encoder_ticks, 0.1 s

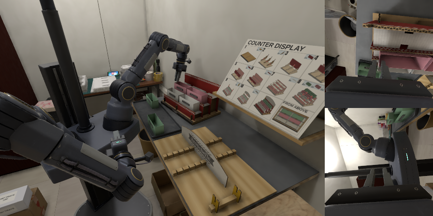R joints 0 59 13 96 29 97 131, 278 2 190, -89 45 0, 0 0 -100, 22. L joints 81 31 -21 56 7 88 -25, 28 709 178, -8 -24 -97, 95 -30 0, 13. Torso joints 592. Base. Camera 759 -250 585, -60 64 -47, 75 67 -4
2052,2719,2201,3145,2382,3153,3533,22,2969,2402,1812,2682,2128,3051,1769,13,592,0,0,2048

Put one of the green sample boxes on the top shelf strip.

2052,2719,2201,3146,2382,3153,3533,22,2978,2339,1807,2746,2117,3029,1726,13,592,0,0,2048
